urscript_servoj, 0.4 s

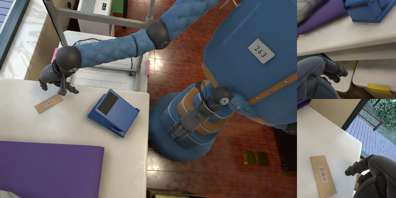R joints 37 12 11 64 -16 -75 40, 587 -458 57, -8 10 -99, 58 -81 -13, 71, tips 17 -13 122, 29 105 124, 6 44 75, -13 40 67. L joints -1 1 -58 102 -35 -79 58, 296 -41 -1, 0 0 -100, -100 0 0, 96, tips 17 13 122, 29 -106 123, 6 -107 125, -18 -107 121. Torso joints 405. Camera 623 -81 710, -38 -18 -91, -72 67 17
servoj([0.6378, 0.2050, 0.1921, 1.1110, -0.2720, -1.3167, 0.7031]) # right
rq_move(67) # right
set_thumb([0.017, -0.013, 0.122]) # right
set_index([0.029, 0.105, 0.124]) # right
set_middle([0.006, 0.044, 0.075]) # right
set_ring([-0.013, 0.040, 0.067]) # right
servoj([-0.0207, 0.0125, -1.0197, 1.7808, -0.6120, -1.3770, 1.0198]) # left
rq_move(0) # left
set_thumb([0.017, 0.013, 0.122]) # left
set_index([0.029, -0.106, 0.123]) # left
set_middle([0.006, -0.107, 0.125]) # left
set_ring([-0.018, -0.107, 0.121]) # left
set_torso([0.405])

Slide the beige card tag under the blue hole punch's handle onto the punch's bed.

servoj([0.6739, 0.1267, 0.2409, 1.0259, -0.5166, -1.2756, 1.2024]) # right
set_index([0.029, 0.106, 0.124]) # right
